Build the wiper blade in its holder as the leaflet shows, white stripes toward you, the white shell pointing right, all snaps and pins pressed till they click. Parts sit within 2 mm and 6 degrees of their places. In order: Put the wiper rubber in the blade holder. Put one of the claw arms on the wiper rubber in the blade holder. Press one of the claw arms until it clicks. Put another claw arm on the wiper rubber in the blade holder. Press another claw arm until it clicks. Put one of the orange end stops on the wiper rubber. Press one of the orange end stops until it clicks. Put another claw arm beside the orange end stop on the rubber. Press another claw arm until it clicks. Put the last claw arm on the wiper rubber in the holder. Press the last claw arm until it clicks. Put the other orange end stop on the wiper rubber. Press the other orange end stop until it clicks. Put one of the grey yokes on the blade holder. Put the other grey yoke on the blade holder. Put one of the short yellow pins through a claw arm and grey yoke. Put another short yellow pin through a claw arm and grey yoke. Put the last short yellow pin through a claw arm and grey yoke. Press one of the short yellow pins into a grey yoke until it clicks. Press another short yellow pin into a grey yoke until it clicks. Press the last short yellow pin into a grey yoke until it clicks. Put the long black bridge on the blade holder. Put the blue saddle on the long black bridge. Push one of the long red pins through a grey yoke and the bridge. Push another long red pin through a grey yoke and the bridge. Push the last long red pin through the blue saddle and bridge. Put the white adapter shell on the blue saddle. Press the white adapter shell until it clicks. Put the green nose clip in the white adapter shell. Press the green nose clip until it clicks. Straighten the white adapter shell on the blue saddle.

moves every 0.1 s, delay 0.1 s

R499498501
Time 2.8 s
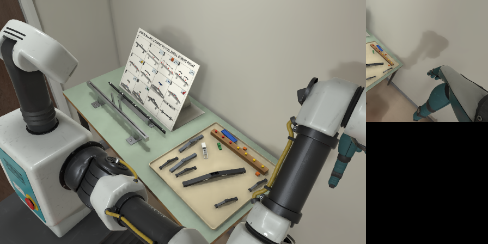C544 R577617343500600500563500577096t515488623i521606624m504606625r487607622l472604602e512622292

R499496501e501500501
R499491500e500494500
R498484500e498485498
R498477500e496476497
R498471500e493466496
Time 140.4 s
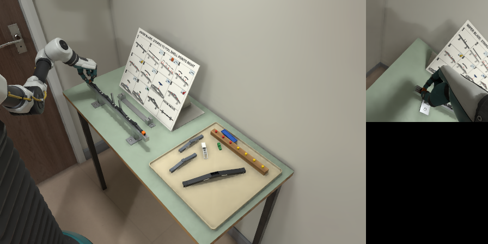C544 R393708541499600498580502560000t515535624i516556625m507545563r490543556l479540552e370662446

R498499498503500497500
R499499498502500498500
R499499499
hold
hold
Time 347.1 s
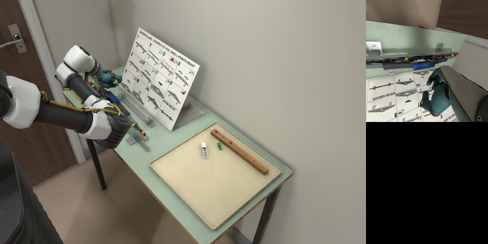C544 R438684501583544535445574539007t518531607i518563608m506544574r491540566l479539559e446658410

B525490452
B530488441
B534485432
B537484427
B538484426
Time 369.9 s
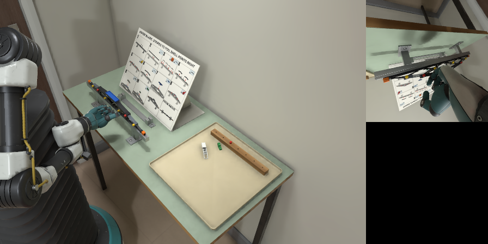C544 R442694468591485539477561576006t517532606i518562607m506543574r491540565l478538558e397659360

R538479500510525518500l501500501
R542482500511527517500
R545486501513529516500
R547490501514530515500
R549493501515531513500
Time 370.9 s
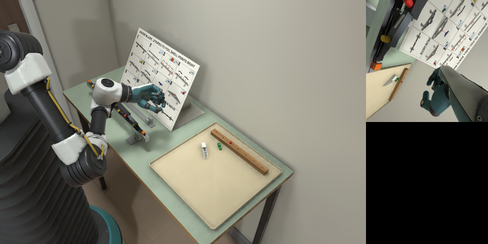C544 R485686463585534460535521591006t517532606i518562607m506543574r490540566l479539560e435664383

R552507497522529507500
R551508497523528506500
R550510496524527506500
R549512495524526506500
R549514495525525507500
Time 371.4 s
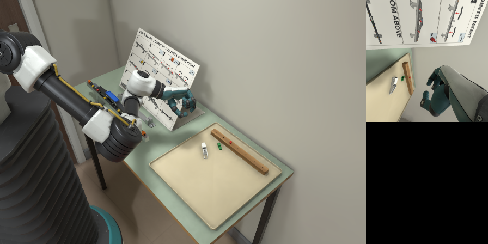C544 R509692461556562444572498570006t517532606i518562607m506543574r490540566l479539560e457648392

R548516495526524507500
R546517494527523507500
R544519493527523507500
R542520493527522508500
R539521493527521509500
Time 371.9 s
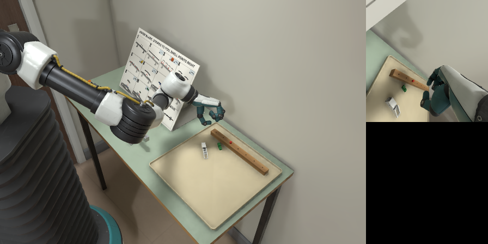C544 R531703458525588460594487531006t517532606i518562607m506543574r490540566l479539560e466638397

R534521493526520510500
R528519493524519510500
R519513495518514508500
R510507497512509505500
R503502499506504502500
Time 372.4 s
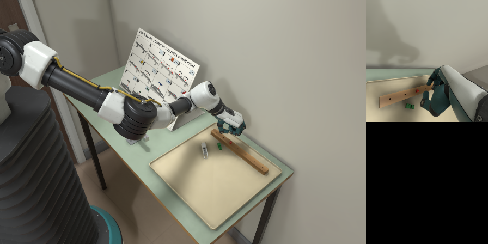C544 R546713456502600494600498496006t517532606i518562607m506543574r490540566l479539560e466640403

hold
hold
hold
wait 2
R498497499
hold
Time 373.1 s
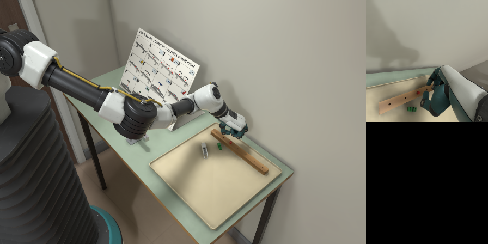C544 R547714456500600500600500492006t517532606i518562607m506543574r490540566l479539560e466640403

hold
hold
R498502500500501500500t500499500i499501500
R498507499
R498515499i500501500
R498520499
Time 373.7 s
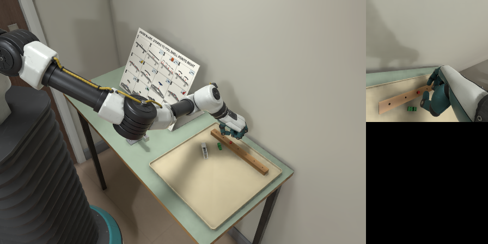C544 R547716456500600500600500491007t517531606i518563607m506543574r490540566l479539560e465642404

R498520500
R497517500500500499500
R498512500
R498507500
hold
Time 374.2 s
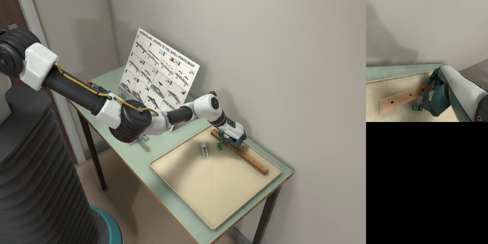C544 R547724456500600500600500491008t517531606i518564607m506544574r490540566l479539560e461650409

R499499500
hold
hold
hold
R498498501t500505500i500495500
R499498501
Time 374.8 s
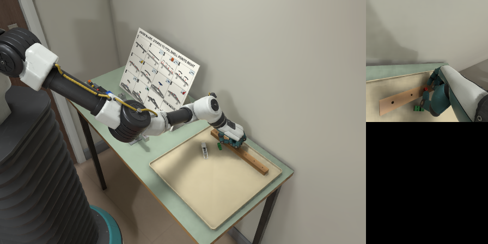C544 R547726456500600500600500491008t517531606i518563607m506544574r490540566l479539560e460651410

R499498501
R499498501500499500500i500495500
Rt500496500
Ri501495500
Ri501495500
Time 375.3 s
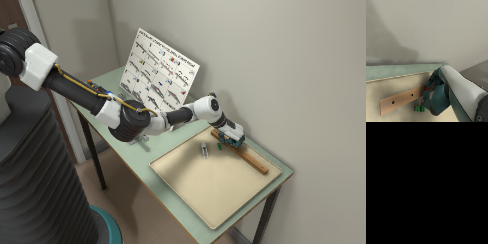C544 R547726456500600500600500492002t517533606i519556608m506543574r490540566l479539560e460652411

Rt501500500i500499500
Rt501503499i500499498m500500499r500501499l500501499
Rt501506498i501497497m500500497r500500497l500500498
R498497500t500506498i501495497l501500497
Rm500500497r500500497l501500497
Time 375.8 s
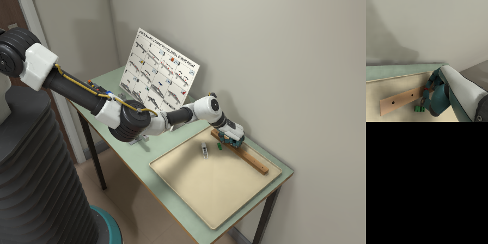C544 R547726456500600500600500492000t518534606i519554607m506544572r490540564l479539558e460652411

R499497500t500505498i501493497m500500497r500500497
Rm500500497r500500497l501500498
Rm500500497r500500497l500500498
hold
Rt501506498m500500497r500501498l501499500
Rm500500498
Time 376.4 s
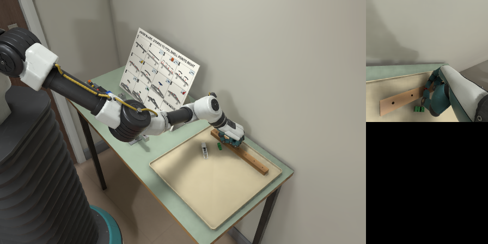C544 R547726456500600500600500492000t518535606i519554608m506544567r490540560l479539554e460652411

hold
Rr500500499
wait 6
R498496500
R498494500
R498488500
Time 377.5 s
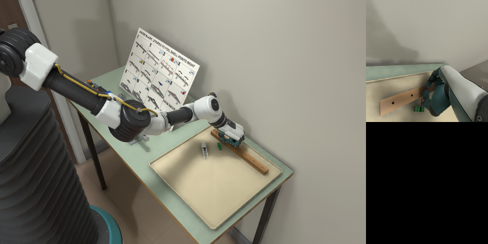C544 R547726456500600500600500492000t518535606i519554608m506544565r490540559l480538554e460651411

R498483500
R497476500499499498500
R494474502497496495500
R486471505494492491500
R476471509491487487500
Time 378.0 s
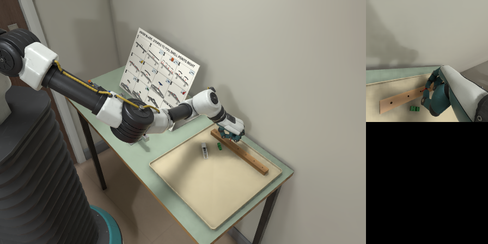C544 R546718456503600498600497494000t518535606i519554608m506544565r490540559l480538554e463645404

R464469514488484483500
R454469518486482480500
R445468521484480479500
R440469522483479478500
R436471523482478478500
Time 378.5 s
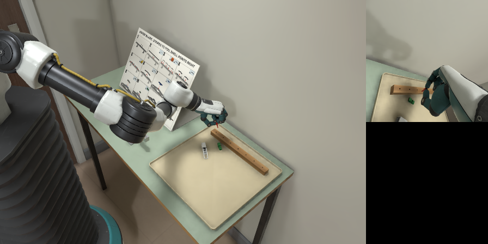C544 R530704463534593484593470523000t518535606i519554608m506544565r490540559l480538554e466635394

R433473523481478478500
R432476523481478478500
R431479522482478479500
R429483521483477479500
R428486520483476480500
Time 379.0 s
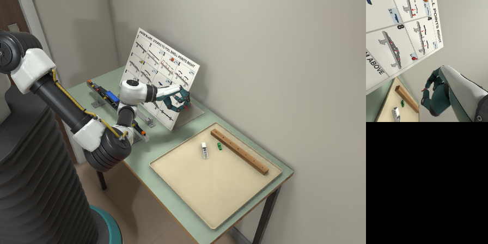C544 R500690473571567479562455564000t518535606i519554608m506544565r490540559l480538554e445659388

R427490519483476481500
R426493517483475481500
R426498515484474482500
R427502514485473482500
R428507512486472483500
